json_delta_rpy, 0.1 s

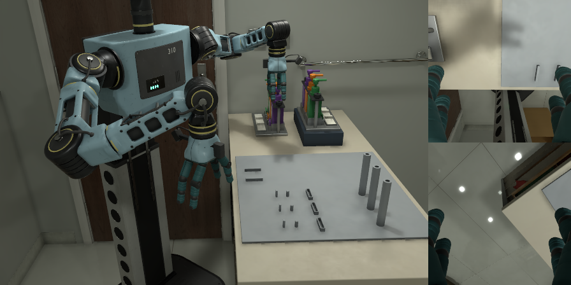R 471 -231 247, 0 0 -100, 0 100 0, 112, tips 19 -66 131, 19 66 131, -19 66 131, -19 -66 131. L 277 407 267, 0 0 -100, 61 -79 0, 112, tips 18 66 131, 19 -66 131, -19 -66 131, -19 66 131. Base. Camera 980 -804 720, -58 69 -43, 78 63 -4

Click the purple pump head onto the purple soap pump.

{"done": true}
